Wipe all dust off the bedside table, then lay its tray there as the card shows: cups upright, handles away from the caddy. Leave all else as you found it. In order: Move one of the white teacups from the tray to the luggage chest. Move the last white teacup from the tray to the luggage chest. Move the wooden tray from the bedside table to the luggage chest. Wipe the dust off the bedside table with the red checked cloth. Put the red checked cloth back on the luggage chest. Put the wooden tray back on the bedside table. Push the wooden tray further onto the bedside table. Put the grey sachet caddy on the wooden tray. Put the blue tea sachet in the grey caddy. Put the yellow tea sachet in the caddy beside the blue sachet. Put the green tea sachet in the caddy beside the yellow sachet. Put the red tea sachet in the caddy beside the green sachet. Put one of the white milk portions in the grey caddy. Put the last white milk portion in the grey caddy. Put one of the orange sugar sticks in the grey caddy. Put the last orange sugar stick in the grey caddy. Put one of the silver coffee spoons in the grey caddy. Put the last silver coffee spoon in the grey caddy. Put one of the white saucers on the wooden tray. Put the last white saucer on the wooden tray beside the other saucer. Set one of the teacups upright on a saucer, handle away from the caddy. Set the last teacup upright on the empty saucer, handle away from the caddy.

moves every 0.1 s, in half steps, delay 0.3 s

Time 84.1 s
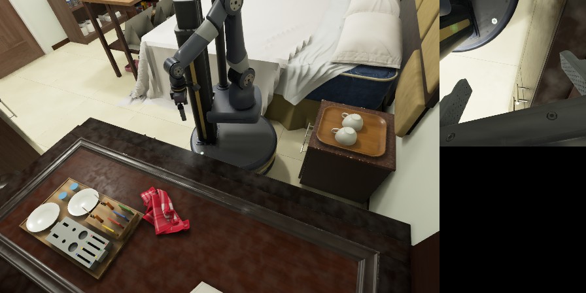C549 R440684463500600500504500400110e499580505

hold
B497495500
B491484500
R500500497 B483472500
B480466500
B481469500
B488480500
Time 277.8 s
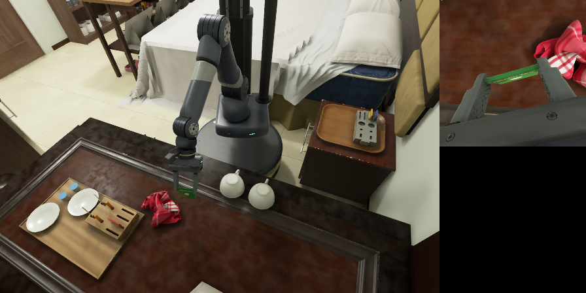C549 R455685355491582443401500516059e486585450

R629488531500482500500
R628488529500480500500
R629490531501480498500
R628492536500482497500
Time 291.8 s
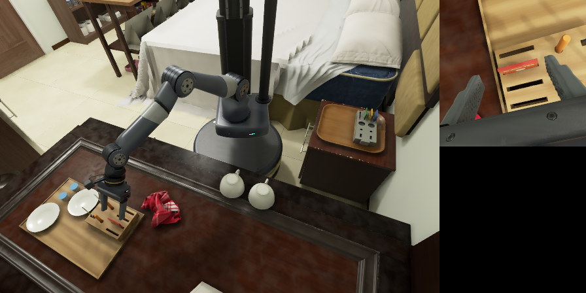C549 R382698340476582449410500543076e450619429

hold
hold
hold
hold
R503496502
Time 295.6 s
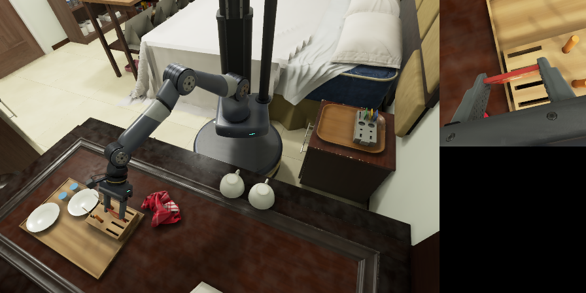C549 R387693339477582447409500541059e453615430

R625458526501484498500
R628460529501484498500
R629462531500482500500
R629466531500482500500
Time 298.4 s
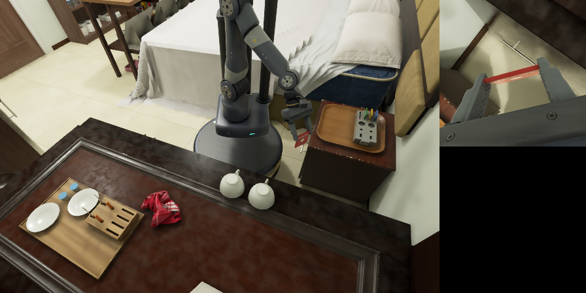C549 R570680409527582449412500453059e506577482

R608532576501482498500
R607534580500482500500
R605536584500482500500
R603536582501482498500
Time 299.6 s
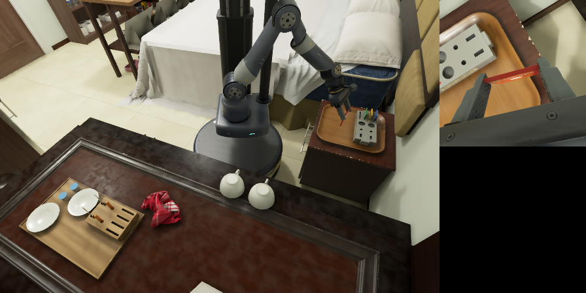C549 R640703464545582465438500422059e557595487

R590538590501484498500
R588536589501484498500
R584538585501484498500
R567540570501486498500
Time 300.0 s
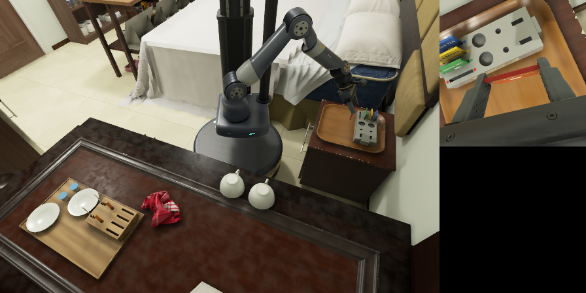C549 R660711484549582470449499414059e570608495

R551546556501490498500
R530544530
R512538511
R502522501500498500500
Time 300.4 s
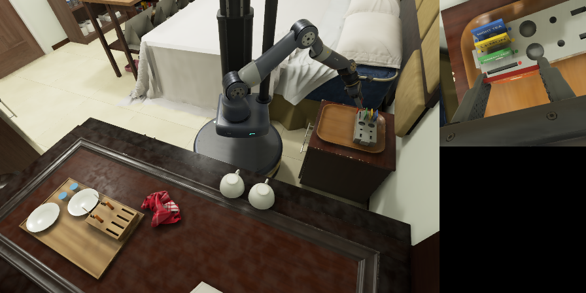C549 R674719500551582475457500410059e578619501

hold
hold
hold
hold
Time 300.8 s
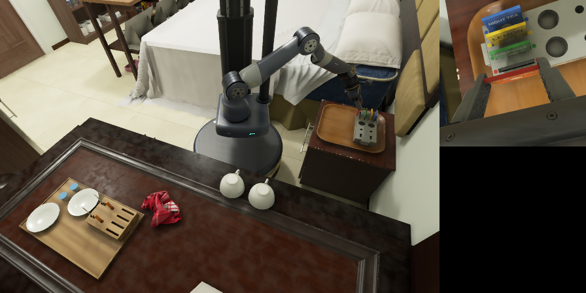C549 R678727504552582477459500409059e581627503

R497498498
hold
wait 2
R509500494
R520502490501500498500
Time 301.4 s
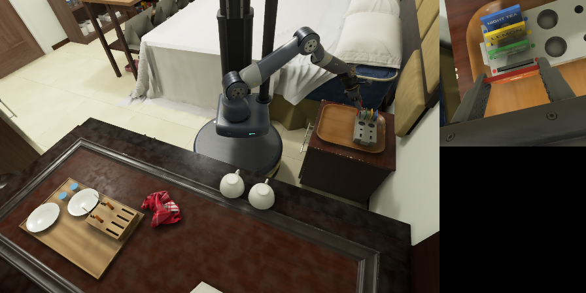C549 R678727504552582477460500409059e581627503

R523504490
R520504493
R511506496
R504506498
hold
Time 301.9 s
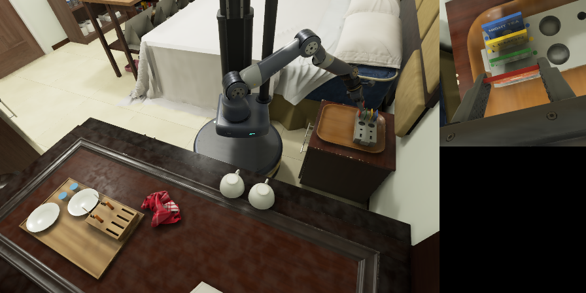C549 R682728502552582477459501409059e583631502

hold
hold
hold
R497500500
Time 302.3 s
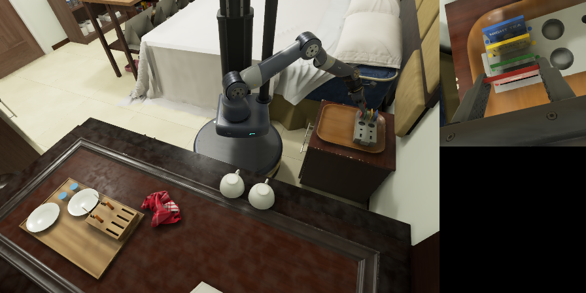C549 R683729502553582477460501409059e584632502

hold
R499500502
R500506500
R500514500
R500510500
hold
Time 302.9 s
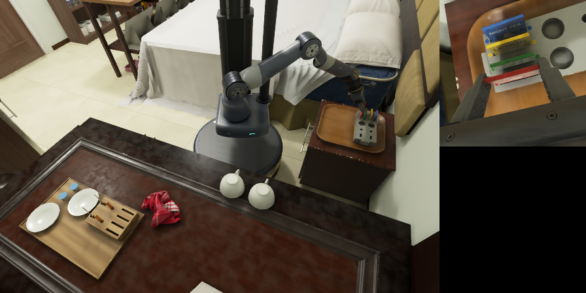C549 R683729502553582477460501409059e584632502

hold
hold
R498508499
R497518498
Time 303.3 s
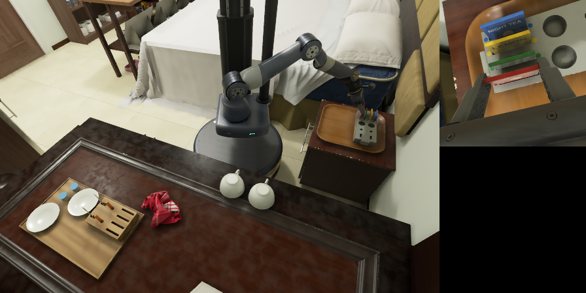C549 R683731502553582477460501409059e585633502

R500524497502498501500
R500522497
R500514500
R498506499501500498514
R498502499500500500513
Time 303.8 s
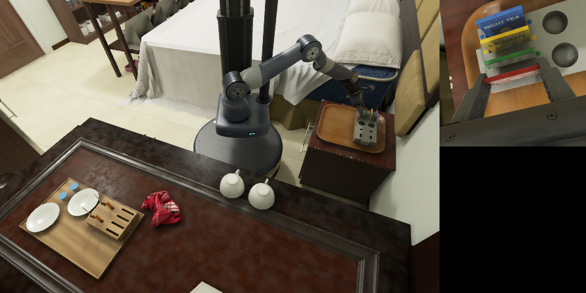C549 R683735502552582478460501408059e585636502

R498502499
hold
hold
hold
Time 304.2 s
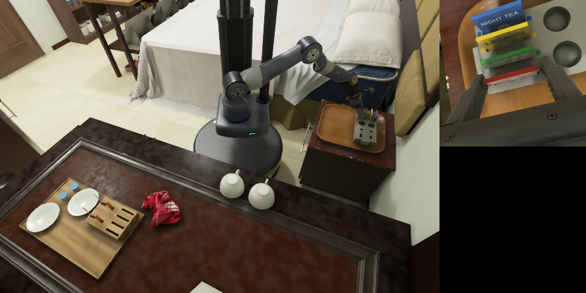C549 R683737502552582478460501408071e586637502

hold
hold
hold
hold
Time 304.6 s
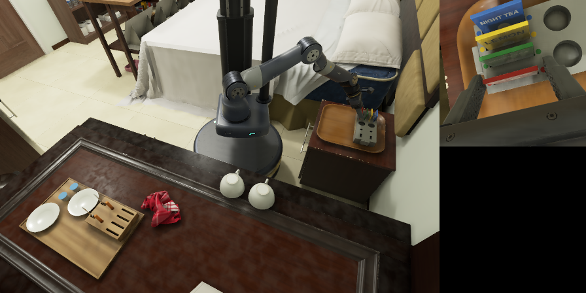C549 R683737502552582478460501408072e586637502

hold
R498480499
R497460500
R497436500
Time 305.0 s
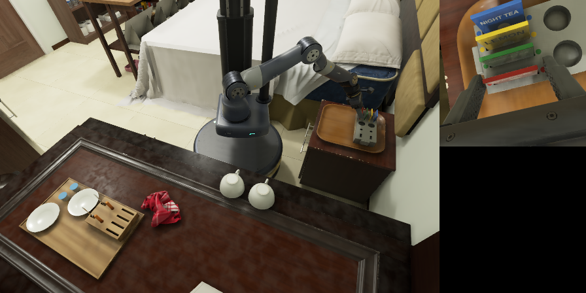C549 R683737502552582478460501408072e586637502

R499422502
R498412499
R497416500
R498432499
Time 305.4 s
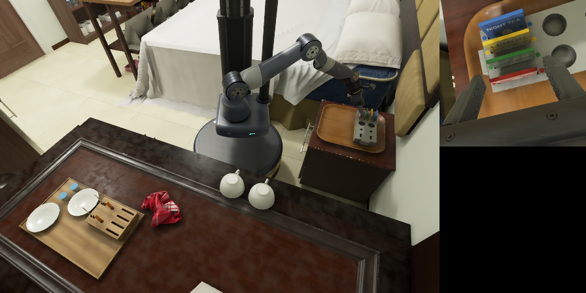C549 R683730502552582478460501408072e584632502

R497452500
R498476499
hold
hold
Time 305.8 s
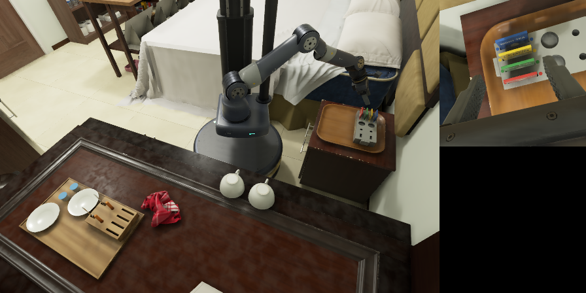C549 R682713502552582478460501408072e579622501

R498498499
B500499500
B498492500
B496479500
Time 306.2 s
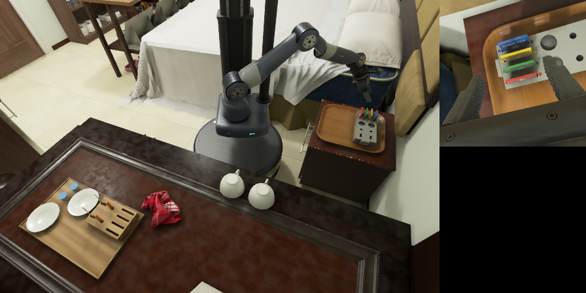C549 R682710502552582478460501408072e579621501

B494465500
B491454500
B489446500
B489443500
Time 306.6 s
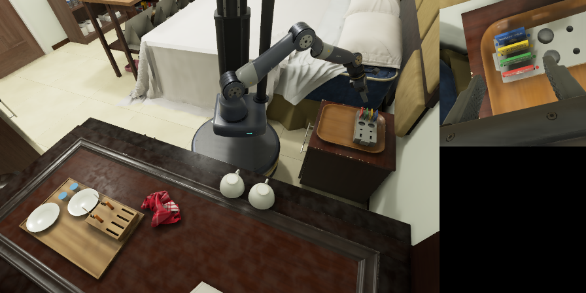C549 R677710504552583478460501408072e575621502

B490444501
B491449501
B492459500
B494471500
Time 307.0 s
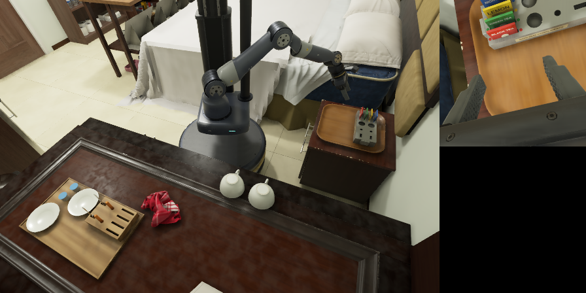C549 R654710510552582478460501408072e553621508

B497485500
hold
hold
hold
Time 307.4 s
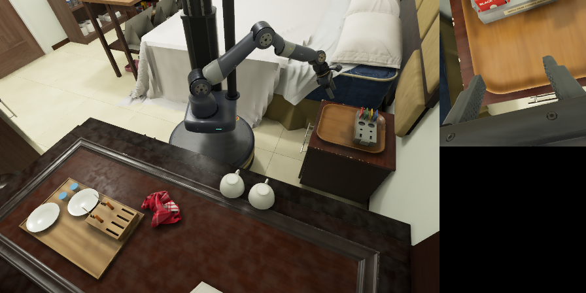C549 R638710515552582478460501408072e534621513

hold
R487492488500502500500
R473488472
R456480452500504500500
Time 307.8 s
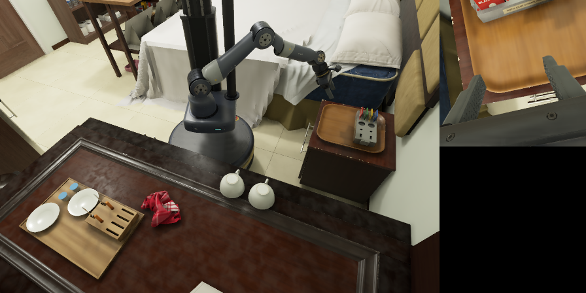C549 R638710514552582478460501408072e534621513

R440478437500508500500
R424470421500510500500
R413466412502510501500
R407466408502510501500
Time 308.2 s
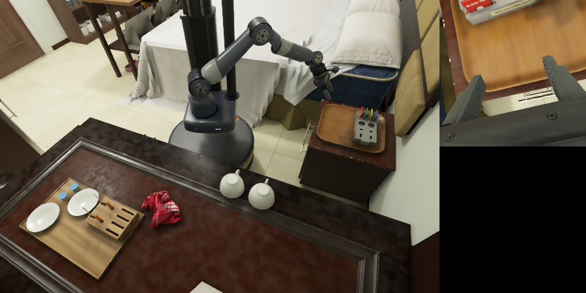C549 R629707505551582476457501410072e529612509

R405468406499512502500
R401470406499512502500
R397474408500512503500
R396476409500512503500
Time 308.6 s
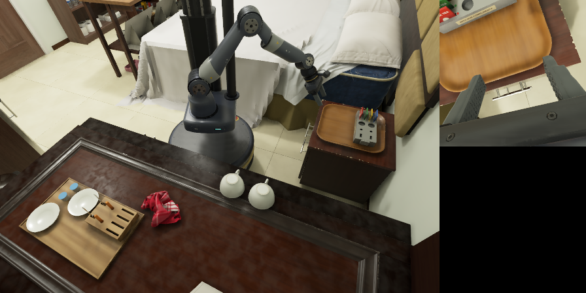C549 R613701488550583474451501413072e519601502

R396476415499512502500
R397478418499512502500
R392480414500512500500
R389480415502512501500
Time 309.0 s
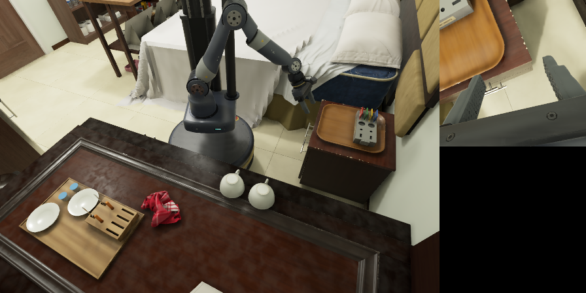C549 R591695468546583470444501417072e504590494

R390480417500514503500
R388482419499514502500
R386486419499512502500
R383490423500512503500
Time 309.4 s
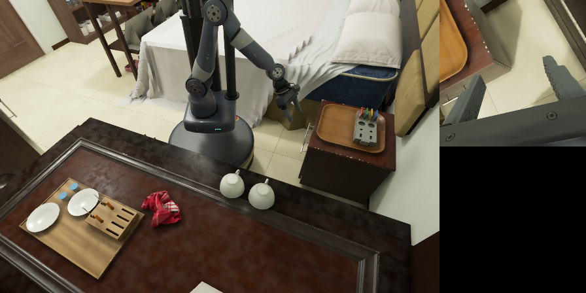C549 R568691450543584466437501422072e488582489

R384492425500514503477
R380492427499514502500
R377490431500512500500
R375492437500512500500
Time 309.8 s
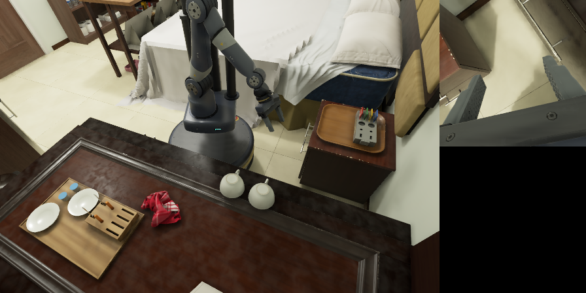C549 R541688431539584462429501429069e471578488

R374494438500514503500
R374496438500514503500
R374498438499512502500
R374504445499512502500
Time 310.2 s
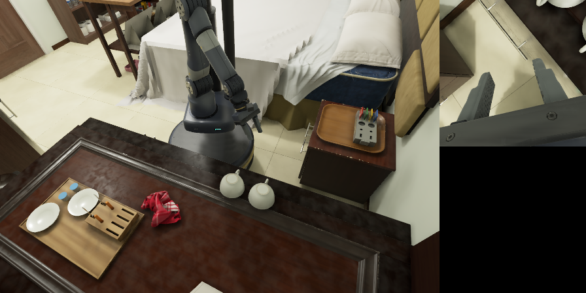C549 R518687419536584460424501435049e463577490

R370508453500514503500
R369508455500514503500
R369506455500512503500
R368506459502512501500
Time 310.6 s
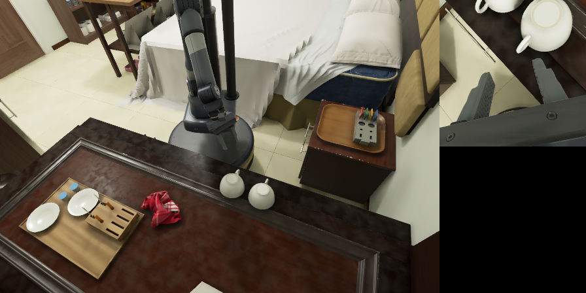C549 R487687405531584456418501443049e459577489

R366508459502514501500
R363510463500514503500
R366512465500512503500
R366510469500512500500
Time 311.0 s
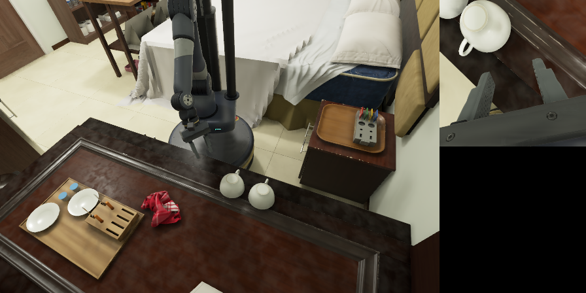C549 R463688397527585455413501450049e456578483

R364510471500512500500
R362510474500512503500
R362510477500514503500
R362510481502514501500
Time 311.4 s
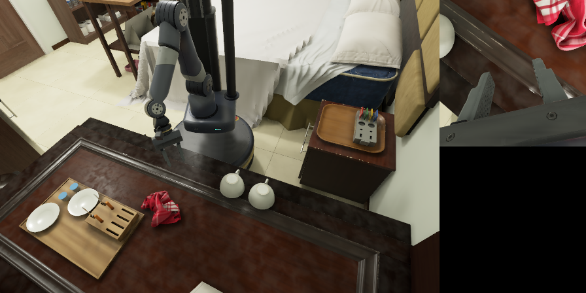C549 R434691390523585452409501458049e447581474

R360512483502512501500
R364514485500512503500
R365512487499512502500
R367510491500512500500
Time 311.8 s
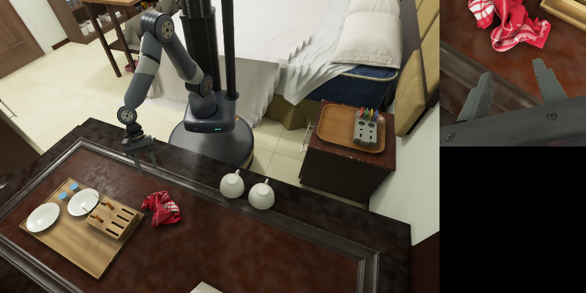C549 R404693386518586451406501467049e434586466

R366510495502512501500
R363512500502512501500
R363514503499512502500
R364514505499512502500
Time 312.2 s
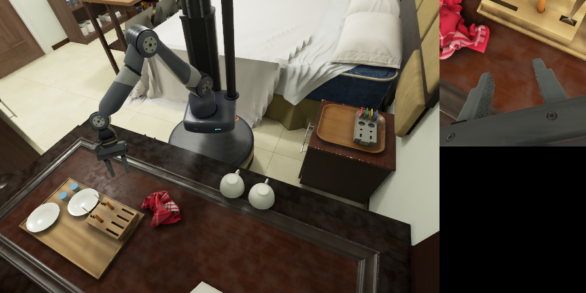C549 R375696383513586450403501475049e419595460

R366512505502512501500
R364512508502512501500
R370514510499512502500
R390522510499510502500
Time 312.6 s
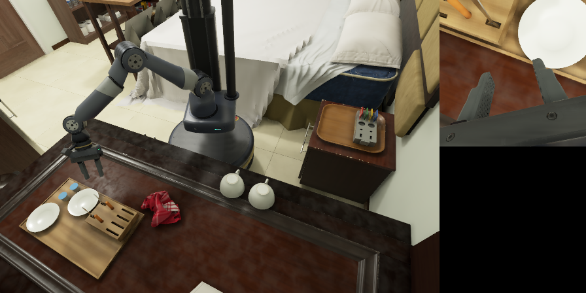C549 R345699383509586450401500484049e403607457

R420532507
R456536502499504502500
R486534499
R498518499
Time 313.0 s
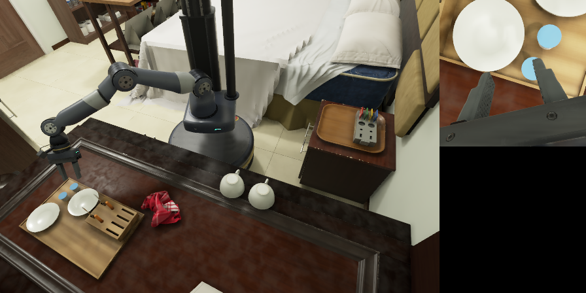C549 R319703385505587450400500491049e387627456

R501506498
hold
hold
hold
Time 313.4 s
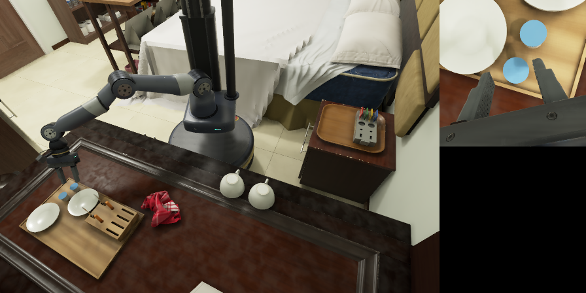C549 R315709385504586450400500492049e383635456

hold
R503498502
hold
hold
hold
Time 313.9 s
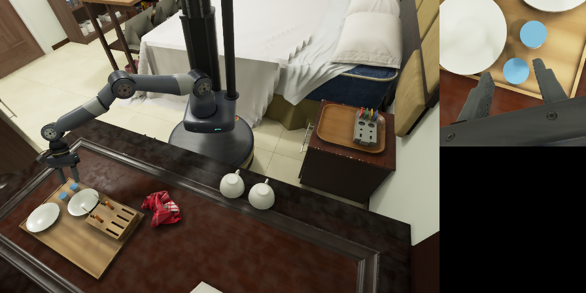C549 R315709385504586450400500492049e383635455

R500512497502500501500
R499528494
R498534493
R498530496500500500500
R500518497
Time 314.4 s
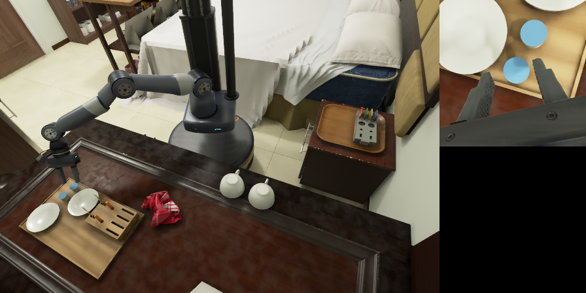C549 R316711385504587450400500492049e383637455

R503508500500500500481
R502502501
R502502501
hold
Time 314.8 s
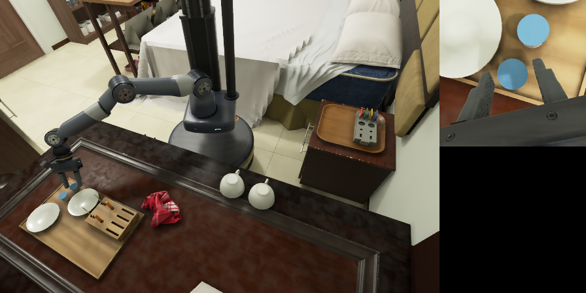C549 R315717384504587450400500492049e382640454

hold
hold
R502498501501500498495
R502482501
R504464501
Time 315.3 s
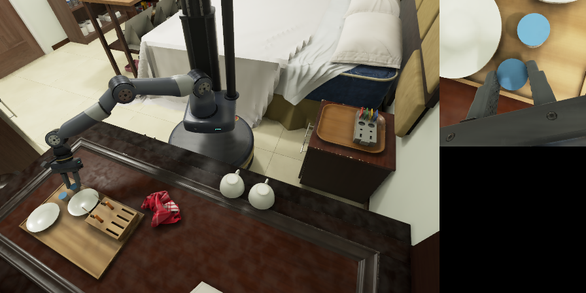C549 R315717384504587450400500492035e382640454

R503446502
R502442504
R501448506
R499460504
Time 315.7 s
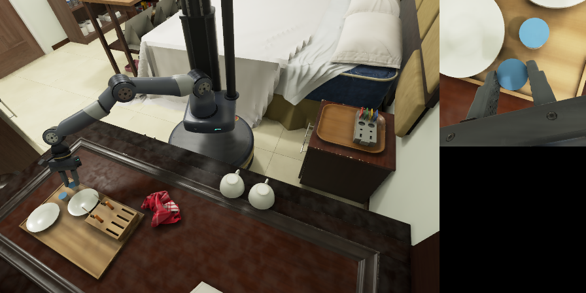C549 R316712384504587451400500492035e383639454

R499476504
hold
hold
hold
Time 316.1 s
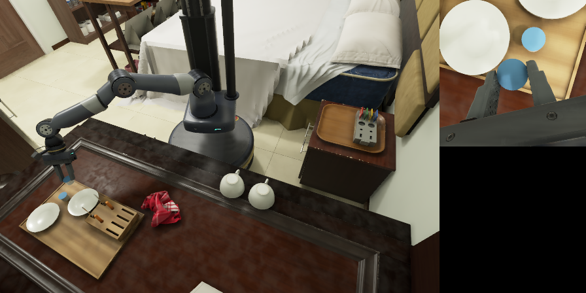C549 R315702385504587451400500492035e384634455

R500486510
R500470520
R499454534
R499444544
R498440549
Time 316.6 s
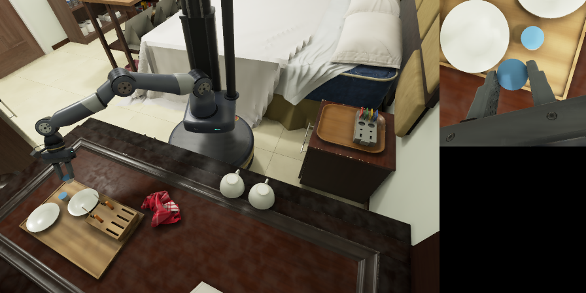C549 R315700387504587451400500492035e385631457

R498444546
R498456536
R498468526
R500484513
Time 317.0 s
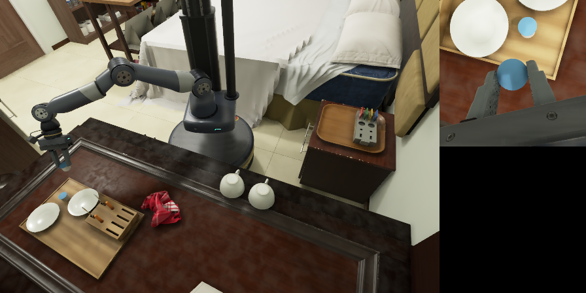C549 R314689395504587451400500492035e386624461

hold
hold
B500501500
B500509500
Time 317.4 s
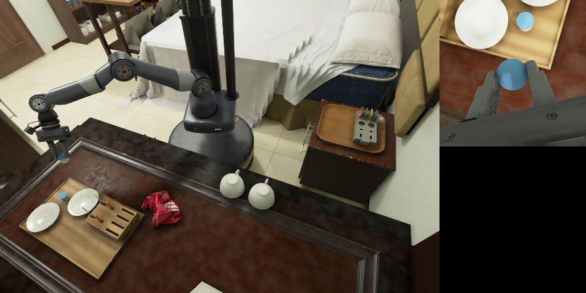C549 R314684400504587451400500492035e387620465

B500523500
B500538500
B500549501
B501554501
B501554501
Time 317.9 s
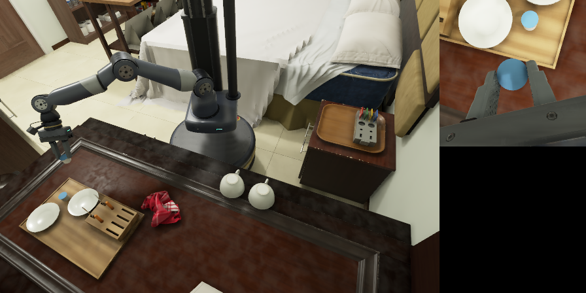C549 R320684399504587451400501492035e396620464

B500550500
B500540500
B500526500
hold
